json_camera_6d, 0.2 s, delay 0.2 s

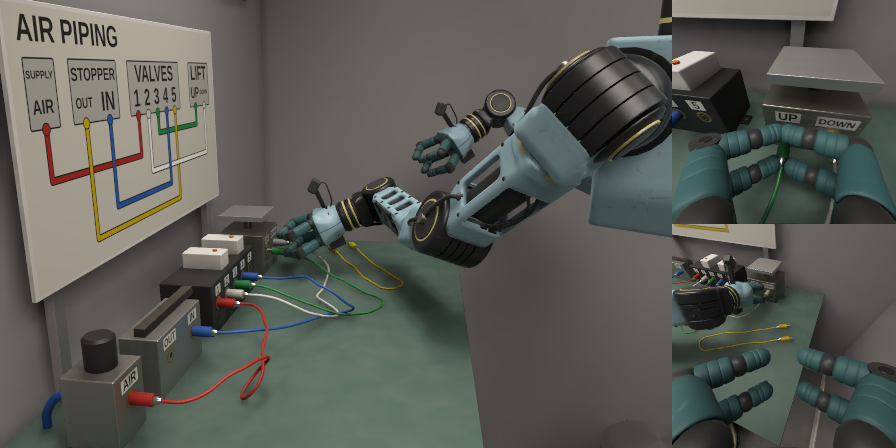R 177 -118 1284, -80 60 -3, -22 -25 94, 22, tips 19 -19 109, 19 19 109, -19 19 109, -19 -19 109. L -112 42 1141, -91 40 9, -1 -25 97, 0, tips 19 3 109, 19 -6 110, -19 -11 112, -19 8 108. Base. Camera 380, 0 -97 -25
{"right": {"position": [0.177, -0.118, 1.284], "rotation": [-0.557, -0.763, -0.329, -0.220, -0.246, 0.944], "gripper": 0.022, "thumb": [0.019, -0.019, 0.109], "index": [0.019, 0.019, 0.109], "middle": [-0.019, 0.019, 0.109], "ring": [-0.019, -0.019, 0.109]}, "left": {"position": [-0.112, 0.042, 1.141], "rotation": [-0.408, -0.883, -0.231, -0.013, -0.247, 0.969], "gripper": 0.000, "thumb": [0.019, 0.003, 0.109], "index": [0.019, -0.006, 0.110], "middle": [-0.019, -0.011, 0.112], "ring": [-0.019, 0.008, 0.108]}, "base": [0.000, 0.000, 0.000]}

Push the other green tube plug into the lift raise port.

{"right": {"position": [0.177, -0.118, 1.285], "rotation": [-0.557, -0.762, -0.329, -0.220, -0.247, 0.944], "gripper": 0.022, "thumb": [0.019, -0.019, 0.109], "index": [0.019, 0.019, 0.109], "middle": [-0.019, 0.020, 0.109], "ring": [-0.019, -0.019, 0.109]}, "left": {"position": [-0.123, 0.039, 1.141], "rotation": [-0.405, -0.884, -0.232, -0.013, -0.248, 0.969], "gripper": 0.000, "thumb": [0.019, -0.010, 0.097], "index": [0.019, 0.013, 0.090], "middle": [-0.019, 0.012, 0.089], "ring": [-0.019, -0.010, 0.091]}, "base": [0.000, 0.000, 0.000]}
